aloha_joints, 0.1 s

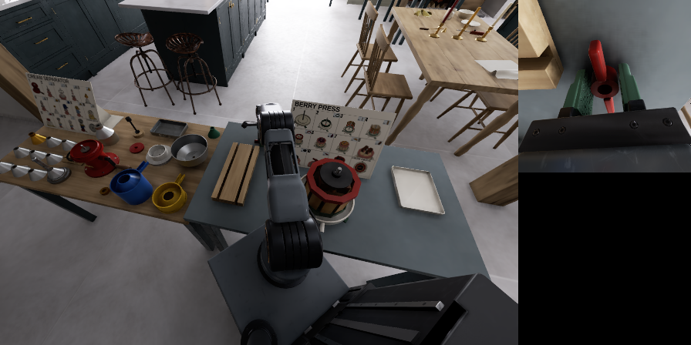R joints 28 71 55 0 54 99, 588 -286 779, 0 0 -100, 80 -60 0, 35. Torso joints 505. Base. Camera 0 127 1522, 48 -31 -82, -55 -84 0
[0.496, 1.240, 0.964, 0.000, 0.934, 1.724, 0.37, 0.505, 0.000, 0.000, 0.000]

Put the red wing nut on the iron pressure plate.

[0.496, 1.241, 0.963, 0.000, 0.934, 1.724, 0.00, 0.505, 0.000, 0.000, 0.000]
